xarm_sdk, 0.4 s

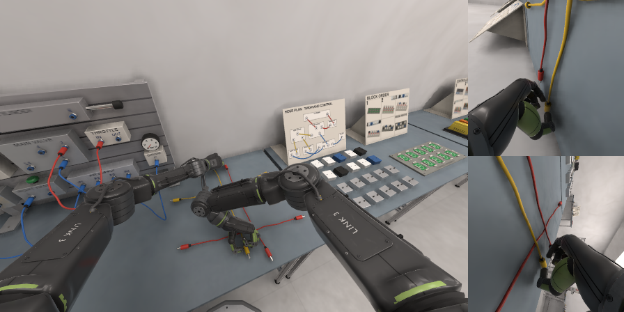R 302 -44 860, -67 -23 -71, 32 -95 0, 13, tips 17 27 107, 17 66 107, 7 44 74, -10 40 66, -22 39 59. L 728 118 856, 70 31 -65, -40 92 0, 13, tips 17 -27 107, 18 -67 108, 6 -44 74, -10 -40 66, -22 -39 59. Base. Head 0 40. Camera 110 1 1442, 76 0 -65, 0 -100 0
right.set_servo_cartesian([302.3, -44.0, 860.4, 179.7, 44.9, 18.5])
right.set_gripper_position(111)
right.move_thumb(17.2, 27.4, 106.5)
right.move_index(17.3, 66.4, 107.4)
right.move_middle(6.5, 43.6, 73.9)
right.move_ring(-10.2, 40.2, 65.6)
right.move_little(-21.6, 38.6, 59.1)
left.set_servo_cartesian([728.0, 118.0, 856.2, -179.9, 49.8, -156.2])
left.set_gripper_position(114)
left.move_thumb(17.0, -27.4, 106.5)
left.move_index(17.5, -66.8, 107.8)
left.move_middle(5.8, -43.8, 73.8)
left.move_ring(-9.8, -40.0, 65.8)
left.move_little(-21.7, -39.3, 59.4)
base.move(0.0, 0.0, 0.0)
head.move(0.0, 40.1)

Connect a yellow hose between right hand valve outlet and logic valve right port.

right.set_servo_cartesian([302.2, -43.9, 860.5, 179.7, 44.9, 18.6])
right.set_gripper_position(116)
right.move_thumb(17.0, 27.5, 106.1)
right.move_index(17.2, 66.2, 107.4)
right.move_middle(6.5, 43.7, 74.0)
right.move_ring(-10.2, 40.2, 65.0)
right.move_little(-20.9, 39.4, 59.9)
left.set_servo_cartesian([728.1, 117.7, 851.0, -179.9, 49.8, -156.2])
left.set_gripper_position(116)
left.move_thumb(17.0, -26.9, 106.7)
left.move_index(17.6, -66.7, 107.9)
left.move_middle(5.8, -43.9, 73.2)
left.move_ring(-9.8, -39.9, 65.8)
left.move_little(-21.6, -39.3, 59.5)
